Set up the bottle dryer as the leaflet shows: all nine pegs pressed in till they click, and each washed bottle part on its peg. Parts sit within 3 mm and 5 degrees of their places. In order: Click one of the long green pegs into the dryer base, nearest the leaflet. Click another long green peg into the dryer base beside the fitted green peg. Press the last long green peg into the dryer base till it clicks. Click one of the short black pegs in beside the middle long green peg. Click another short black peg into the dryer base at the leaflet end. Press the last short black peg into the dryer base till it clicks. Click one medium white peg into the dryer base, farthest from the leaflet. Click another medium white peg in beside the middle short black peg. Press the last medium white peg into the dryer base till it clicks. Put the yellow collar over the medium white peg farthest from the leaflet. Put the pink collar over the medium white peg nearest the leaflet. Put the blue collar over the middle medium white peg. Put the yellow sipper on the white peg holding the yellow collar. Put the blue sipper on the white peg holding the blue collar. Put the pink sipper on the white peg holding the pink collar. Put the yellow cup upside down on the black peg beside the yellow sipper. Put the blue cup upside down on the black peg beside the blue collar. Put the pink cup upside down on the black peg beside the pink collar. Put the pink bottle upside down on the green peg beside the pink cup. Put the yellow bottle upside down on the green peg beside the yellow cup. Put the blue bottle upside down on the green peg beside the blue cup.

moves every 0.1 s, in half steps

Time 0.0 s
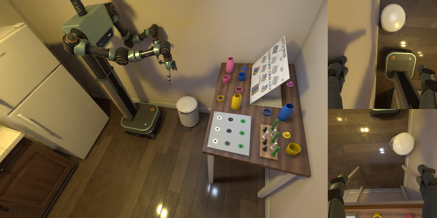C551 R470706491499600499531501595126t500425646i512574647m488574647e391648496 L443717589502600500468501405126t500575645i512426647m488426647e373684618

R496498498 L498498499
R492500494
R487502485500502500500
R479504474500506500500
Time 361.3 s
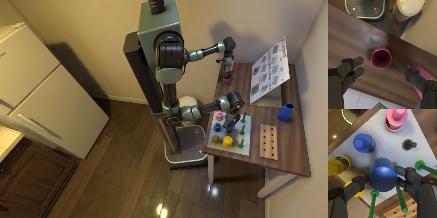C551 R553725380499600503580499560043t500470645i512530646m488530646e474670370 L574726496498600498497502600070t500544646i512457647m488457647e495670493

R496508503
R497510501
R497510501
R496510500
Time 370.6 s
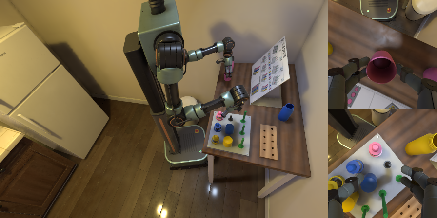C551 R554711395495595531584487553069t500456645i512543646m488543646e479670368 L573724485500598480500520598045t500531645i512469646m488468647e493671493

R503478557534508508500 L492480447463504498500
R504474555534508508500 L492476447463502498500
R503474553533510509500 L491474449463502498500
R504472551535510510500 L490470451463502498500
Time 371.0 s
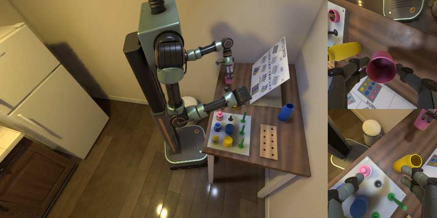C551 R556706408492584553588480544069t500456645i512543646m488543646e481670368 L572719473501589454502546589045t500531645i512469646m488468647e492671496

R507468546533508509500 L490466453463502498500
R506468543532508511500 L489462455462500500500
R506468543532508511500 L488460456462500500500
R505466540532510511500 L490456462463500498500
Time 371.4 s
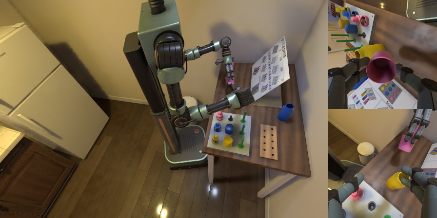C551 R557700417490570571592479534069t500456645i512543646m488543646e484670368 L570712464501576435503565576045t500531645i512469646m488468647e489671499

R504464538531510513500 L491454464462500500500
R507466532531508513500 L491454469464500500500
R511468528531508513500 L490456475465500499500
R510468525532508516500 L491452478462500500500
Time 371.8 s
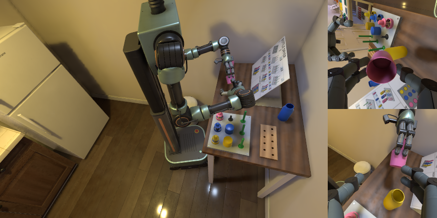C551 R560691425489548587596482522069t500456645i512543646m488543646e486671368 L568700455502553415503585553045t500531645i512469646m488468647e487671501

R509466522531508515500 L492452480464500500500
R511464519531508515500 L493452483464500500500
R513464515531508515500 L491452487464500500500
R513468511531508515500 L489450490464498500500
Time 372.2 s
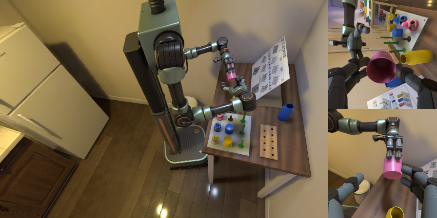C551 R563683429491525596599489513069t500456645i512543646m488543646e488671368 L567689451501528404502596528045t500531645i512469646m488468647e486671504

R514468509531506515500 L489448495464498500500
R511472505526506515500 L491456500469498500500
R509476504521506512500 L493464501473498500500
R506484505516504508500 L495472502479500501500
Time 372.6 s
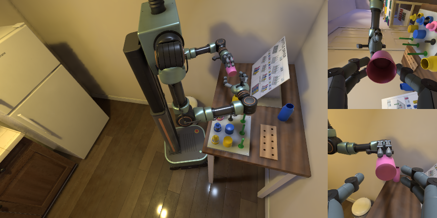C551 R566677431494505600600498506069t500456645i512543646m488543646e489671368 L566679450503505400502600505045t500531645i512469646m488468647e484671506

R505488504513502506500 L496480500487500500500
L497490501493500501500
R498496499
L498498499
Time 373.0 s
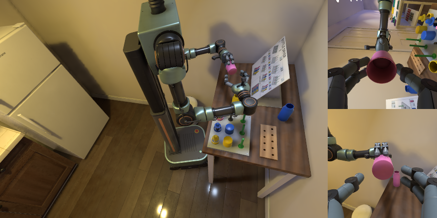C551 R567675431495499600600501506069t500456645i512543646m488543646e490671369 L565677450503499400501600499045t500531645i512469646m488468647e484671506

hold
B500500501
B500498510
L497498501 B501495526
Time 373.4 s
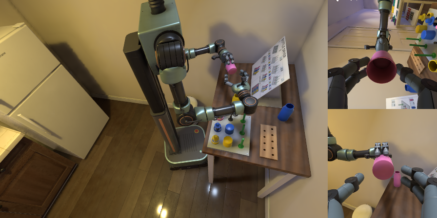C551 R567675433492500600600501508069t500456645i512543646m488543646e490671369 L565676452505499400501600499045t500531645i512469646m488468647e483671506

R497498501 B502491543
B503488555
B503487561
B503488561
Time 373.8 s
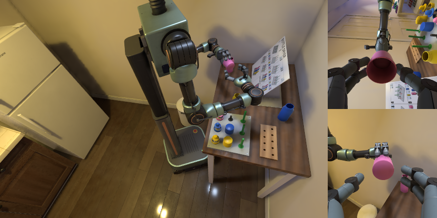C551 R569675445476499597597501524069t500456645i512543646m488543646e503671369 L564677463522499402501600499045t500531645i512469646m488468647e474671503

B502490552
B502492539
B501495524
hold
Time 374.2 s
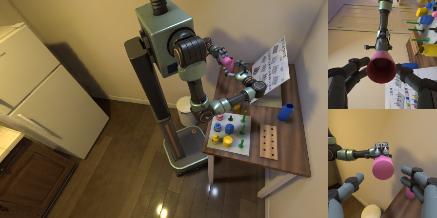C551 R568675452466499594594501534069t500456645i512543646m488543646e512671371 L562677470532499405501600499045t500531645i512469646m488468647e467671500

hold
hold
R496498505 B500500501
R493500510
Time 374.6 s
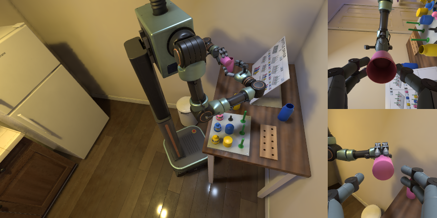C551 R568675453466500594594500534069t500456645i512543646m488543646e512671371 L561676470532499405501600499045t500531645i512469646m488468647e467671500

R491502518
R488500525
R486498529
R487498527
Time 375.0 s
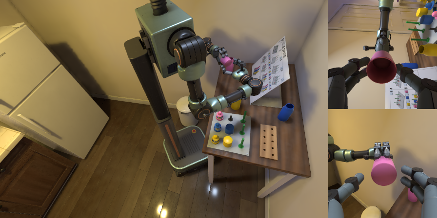C551 R566675458466499594594501534069t500456645i512543646m488543646e510671376 L561677470532499405501600499045t500531645i512469646m488468647e467671500

R490498520
R493498514
R497498507
R499498502502500501500
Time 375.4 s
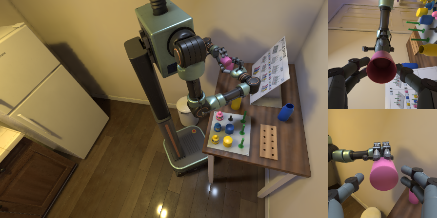C551 R565675461466499594594501534069t500456645i512543646m488543646e509672380 L561676470532499405501600499045t500531645i512469646m488468647e467671500

R498498499
hold
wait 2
Rt500505500i500495500m500495500
hold
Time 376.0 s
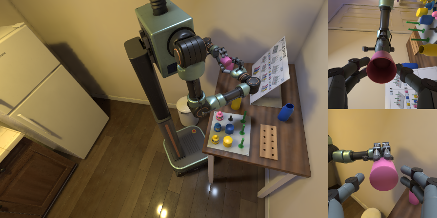C551 R565675461466499594594501534065t500459645i512541647m488541646e509672380 L561676470532499405501600499045t500531645i512469646m488468647e467671500

Rt500505500i500495500m500495500
Rt500505500i500495500m500495500
Rt500505500i500495500m500495500
Rt500505500i500495500m500495500
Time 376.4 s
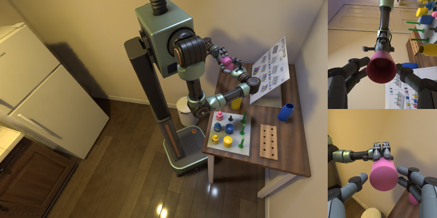C551 R565675461466499594594501534055t500464645i512536647m488536646e509672380 L561677470532499405501600499045t500531645i512469646m488468647e467671500

Rt500504500i500495500m500495500
Rt500505500i500495500m500495500
Rt500504500i500495500m500495500
Rt500504500i500501500m500499500
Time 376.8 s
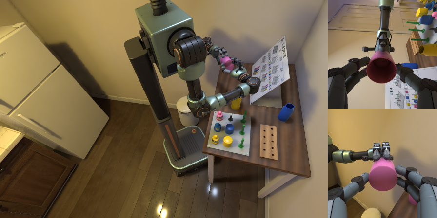C551 R565675461466499594594501534046t500468645i512532647m488531647e509672380 L561676470532499405501600499045t500531645i512469646m488468647e467671500

Rt500502500i500498500m500498500
Rt500507499i500493499m500494499
Rt500512497i500489498m500490498
Rt500512497i500489498m500489498
Rt500513497i500488498m500489498
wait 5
Lt500493499i500505499m500506499
Lt500500499i500501500m500501500
Lt500501500i500498500m500498500
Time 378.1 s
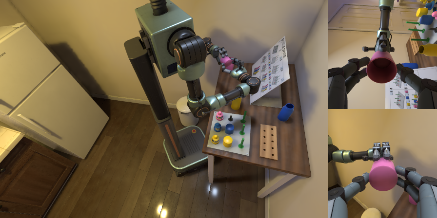C551 R565675461466499594594501534043t500470645i512531647m488530646e509672380 L561676470532499405501600499047t500533645i512469646m488468647e467671500

Lt500502500i500497500m500497500
Lt500503500i500496500m500496500
Lt500508500i500492500m500493500
Lt500510500i500491500m500491500
Lm500493500
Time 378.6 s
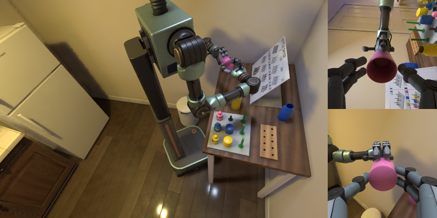C551 R565675461466499594594501534043t500470645i512531647m488530646e509672380 L561677470532499405501600499058t500538645i512463646m488462647e467671500

Li500496500
Li500498500
hold
hold
R502498487 L493498510
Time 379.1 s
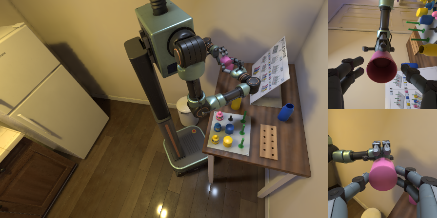C551 R565675461466499594594501534043t500470645i512531647m488530646e509672380 L561676470532499405501600499070t500544645i512458646m488457647e467671500

R505500476498500499500 L492500521
R501506471494498495500 L497508525506500501500
R494512475489496490500 L505518522514502502500
R486518478481496484500 L515532516524502505500
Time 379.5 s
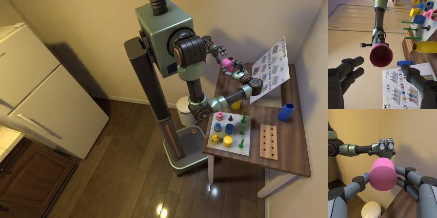C551 R565677456465504593594499535043t500470645i512531647m488530646e510671375 L561679475531504405500600504070t500544645i512458646m488457647e467671505

R480522481475494479500 L523540511530502508500i500499500
R477526482473492478500 L528540511534502508500
R479528483472492480500 L527540513534502508500
R481528480470492479500 L527540518536502508500
